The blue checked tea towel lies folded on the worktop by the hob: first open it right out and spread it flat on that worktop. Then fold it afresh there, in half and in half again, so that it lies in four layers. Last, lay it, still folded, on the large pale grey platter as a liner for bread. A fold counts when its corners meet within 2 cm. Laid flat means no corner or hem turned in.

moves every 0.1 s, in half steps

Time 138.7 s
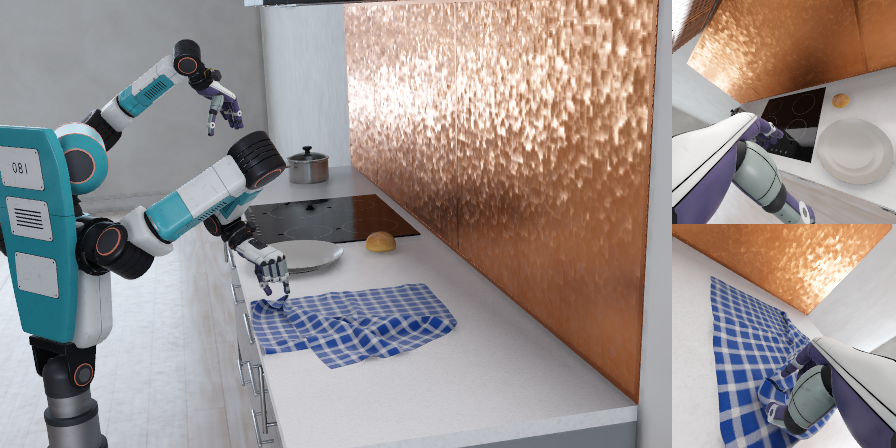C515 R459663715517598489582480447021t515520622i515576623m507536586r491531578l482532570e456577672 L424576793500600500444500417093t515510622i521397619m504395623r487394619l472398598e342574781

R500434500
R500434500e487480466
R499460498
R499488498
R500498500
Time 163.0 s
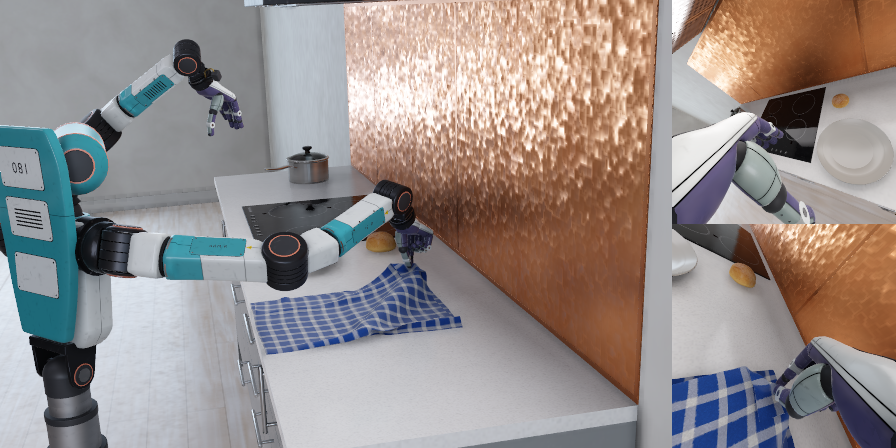C515 R540658734500600501554499584000t516544620i518555621m507533570r492529564l483531556e469630663 L424576793500600500444500417093t515510622i521397619m504395623r487394619l472398598e342574781

R500498500
hold
hold
R500502500
R502520506500502500500
R506540513
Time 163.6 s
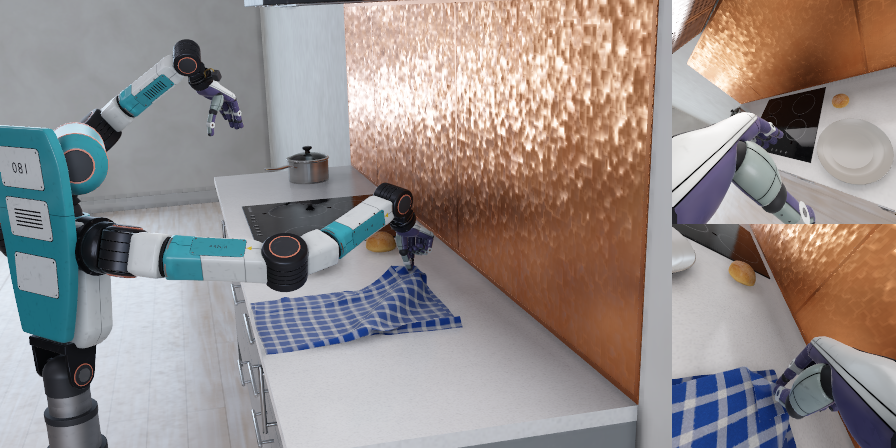C515 R541661735500600501555499584000t516544620i518555621m507533570r492529564l483531556e468631663 L424576793500600500444500417093t515510622i521397619m504395623r487394619l472398598e342574781

R506546513
R505540509
R503536503
R503532503
R503520501
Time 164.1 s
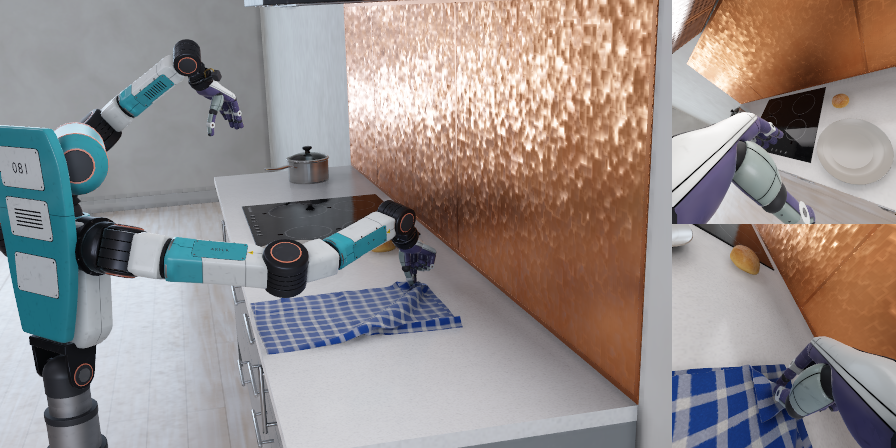C515 R542672737500600501555500584000t516544620i517555621m507533570r492529564l483531556e468635665 L424576793500600500444500417093t515510622i521397619m504395623r487394619l472398598e342574781

R500506500
hold
hold
hold
R497498499i505471485
R496498495t503519491i504478490m500500503r499500502l500500502
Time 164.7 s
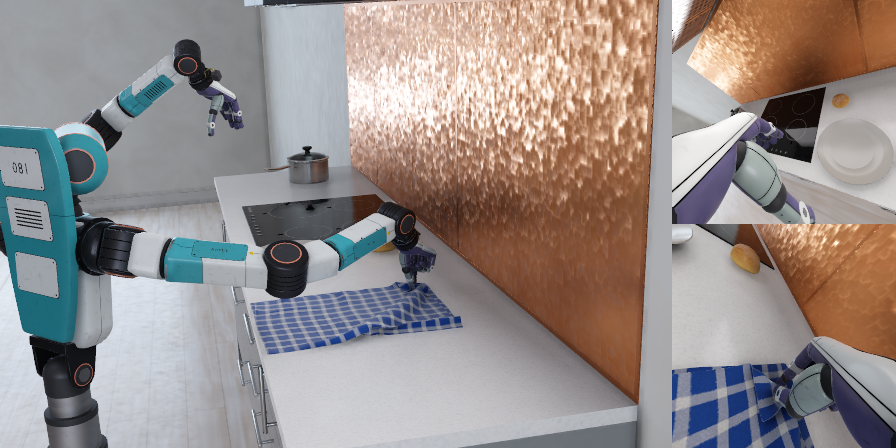C515 R542672737500600501555499584000t516544620i517555621m507533570r492529564l483531556e468636665 L424576793500600500444500417093t515510622i521397619m504395623r487394619l472398598e342574781

R496498493t501504499i501493498m500501505r499499506l500500505
R496498495t500496502i500501500m499503514r499501509l499501512
R496496495t500491502i499505501l500501508
R496496493t500496501i499503501r500501505
R496496493t500495500i499504501m500501505r500501503l500501502
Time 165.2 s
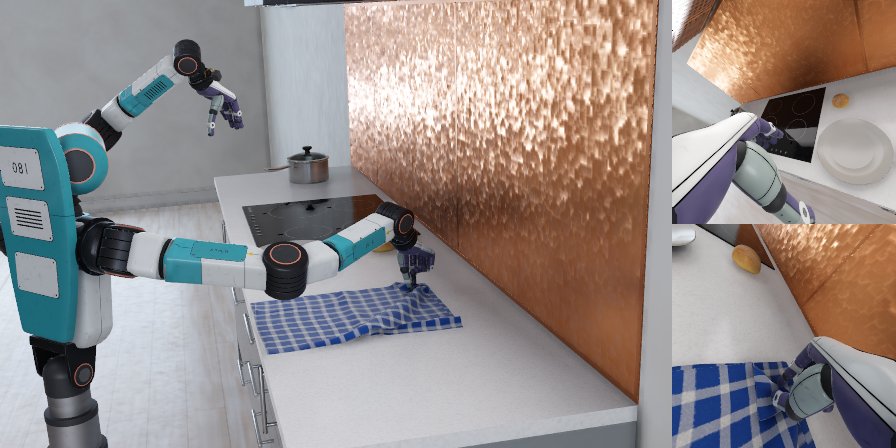C515 R541671735500600501555499584000t515537622i516559622m506535584r492530575l482532566e468636662 L424576793500600500444500417093t515510622i521397619m504395623r487394619l472398598e342574781

R496496493t500495500i499505501m500501503r500501503l500501502
R494496496t500492500i499508501l500501502
R496496495t500491500i499509501r500501501l500500504
R498486494r500501501l500500503
R499474496
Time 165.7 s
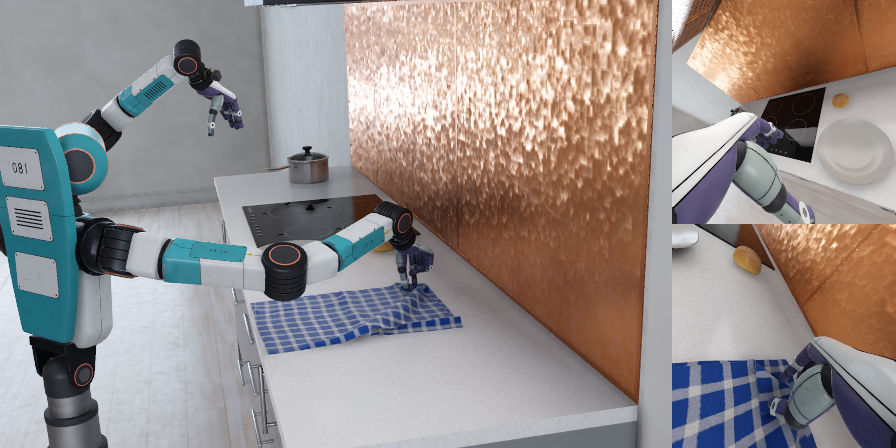C515 R540670734500600501555499584011t515527622i515569623m506536587r492531578l482532570e468635660 L424576793500600500444500417093t515510622i521397619m504395623r487394619l472398598e342574781

R498460501
R497454497t500501500i500499500e504476499
R486462483t500501500i500499500e500480475
R477474469t500500499
R482486476t500499500
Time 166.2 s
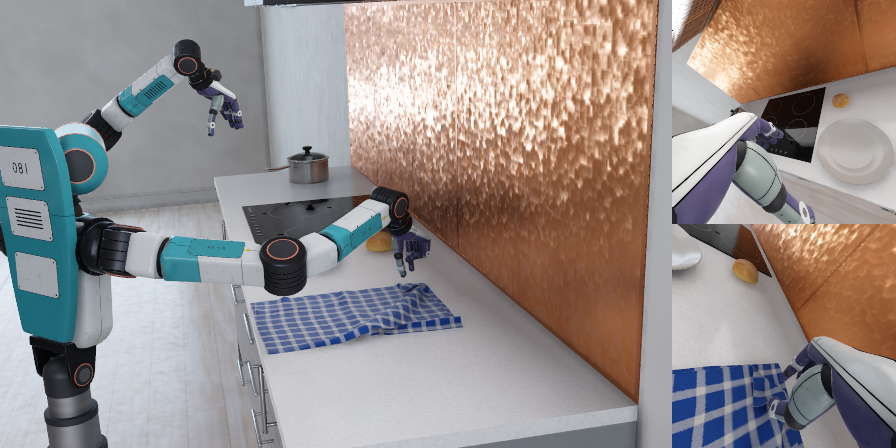C515 R538660731500600501555499584011t515527622i515569623m506536587r492532579l482532570e468631655 L424576793500600500444500417093t515510622i521397619m504395623r487394619l472398598e342574781

R493494492
Ri500501500
hold
R499502498502502499500t500501500i500500499
R497520499507508496500i500499500
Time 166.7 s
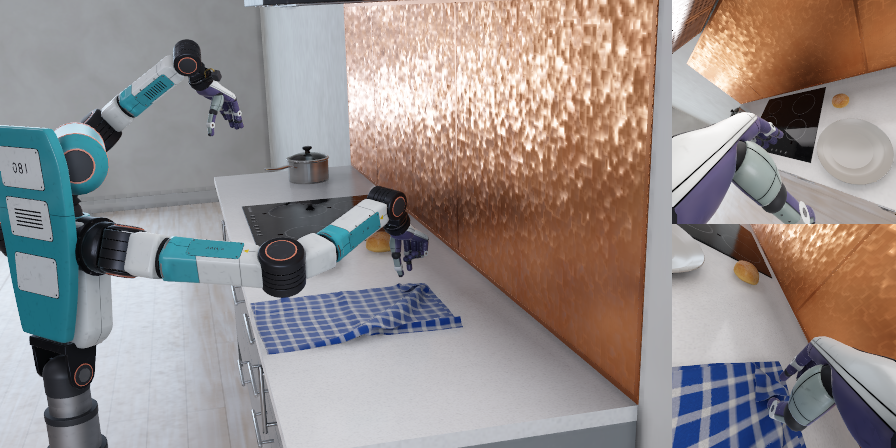C515 R537660730500600501555499583012t515525622i515569623m506536587r492532579l482532570e467631654 L424576793500600500444500417093t515510622i521397619m504395623r487394619l472398598e342574781

R494538500512514492500
R491542499510512492500
R494538500507506496500
R498536501
R498532501502502499500
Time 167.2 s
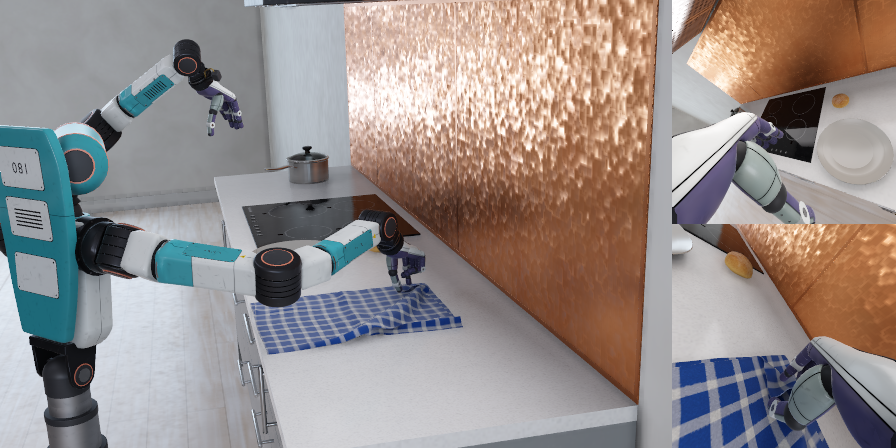C515 R536671730506600508562490578011t515526622i515568623m506536587r492532579l482532570e465634646 L424576793500600500444500417093t515510622i521397619m504395623r487394619l472398598e342574781

R498518501
hold
R500500500
hold
Rt500499500
hold
R500502500
hold
R499504498
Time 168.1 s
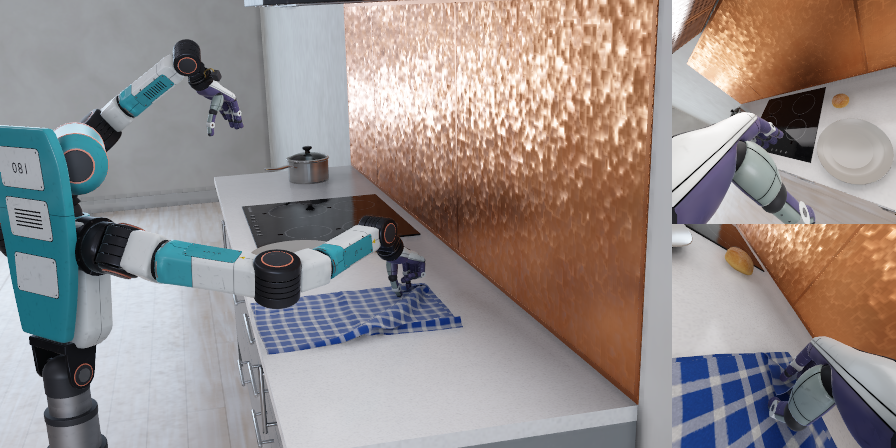C515 R536673730506599509562490578011t515527622i515568623m506536587r492532579l482532570e465634645 L424576793500600500444500417093t515510622i521397619m504395623r487394619l472398598e342574781

R500506500
R500506500
hold
Rt500499501
Rt500498501i500501500
R501508502t500495501i500503500
R504508505498500501500t500498501i500501500
R504508505496500501500t500494501i500503500
R506508504t500497501i500501500
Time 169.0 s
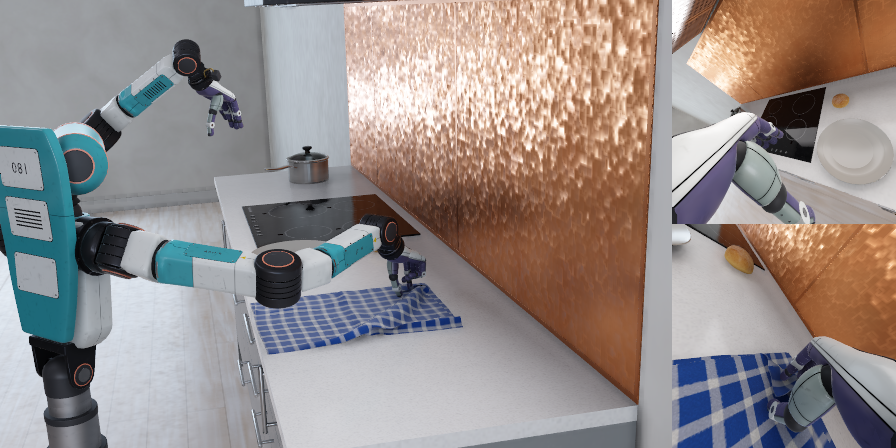C515 R536673731505600507562491578015t515524622i515571623m506536587r492532579l482532570e466635647 L424576793500600500444500417093t515510622i521397619m504395623r487394619l472398598e342574781

R506508504498500501500t500494501i500503500
R504508507499500503500t500497501i500501500
R504508507t500494500i500503500
R506508506498500501500t500498500i500501500
R506508504t501496500i500504500
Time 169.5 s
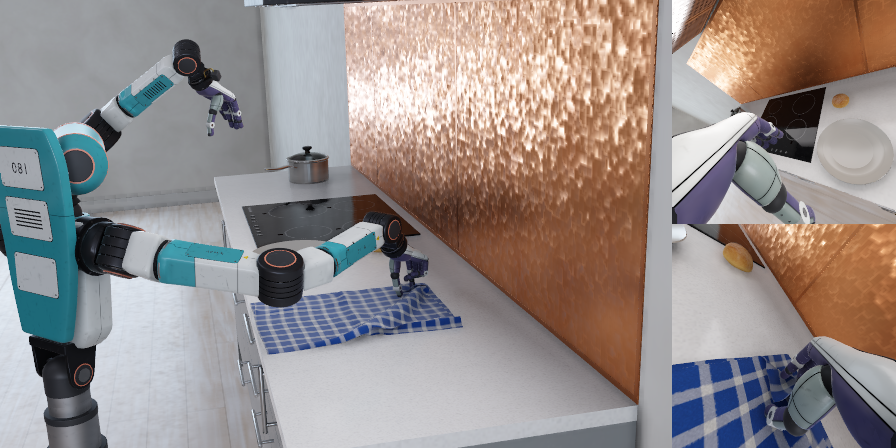C515 R538673732504600505563494578023t515517622i515573623m506536587r492532579l482532570e466636651 L424576793500600500444500417093t515510622i521397619m504395623r487394619l472398598e342574781

R504506505t500499500i500501500
R504506505498498501500t500497500i500504500
R506506504t500500499i499502500
R506506506500500500500t500498500i499505500
R504506507t500500499i500501500
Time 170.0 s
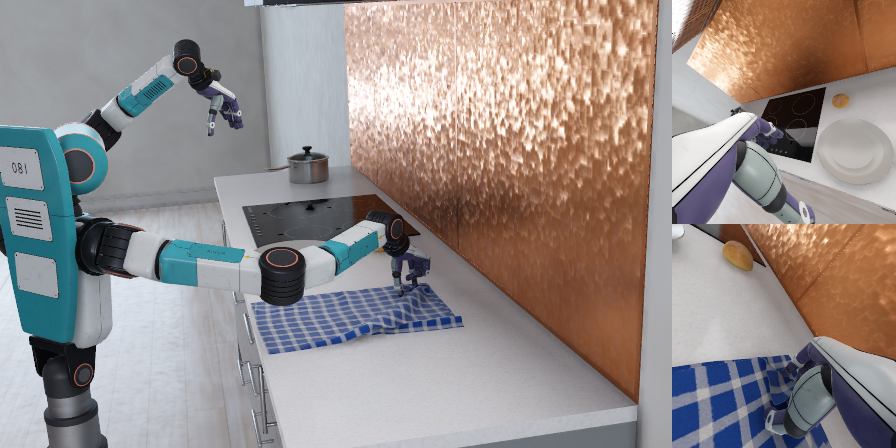C515 R539673734503600504562495578029t515513622i515578623m506536587r492532579l482532570e467636654 L424576793500600500444500417093t515510622i521397619m504395623r487394619l472398598e342574781

R504506505498500501500t500497500i500504500
R506506504t500495500i500505500
R506506506t501492500i500508500
R504506507500500500500t500493500i500504500
R504506505498500501500t500492499i500506499
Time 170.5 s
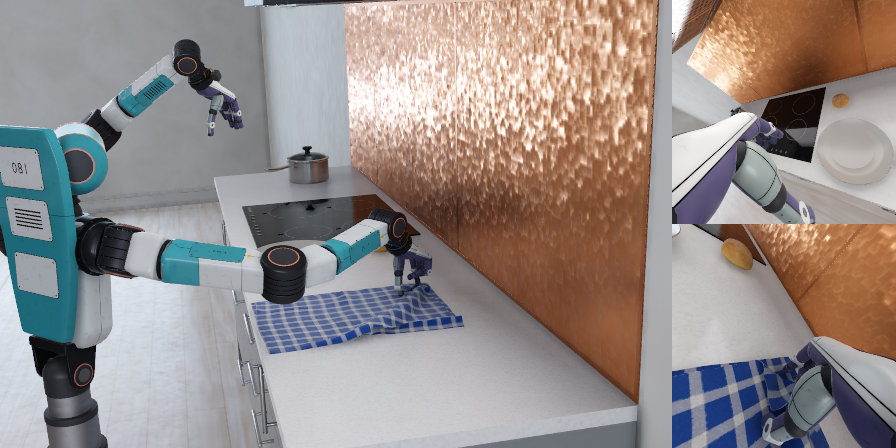C515 R540673736502600503562497578039t514506621i515585623m506536587r492532579l482532570e467636658 L424576793500600500444500417093t515510622i521397619m504395623r487394619l472398598e342574781

R506506504t501494500i500504499
R504504505498500501500t501492500i500506499
R503504503i500503500
R504504505498500501500t501492500i500505499
R506506504t500491500i500507499
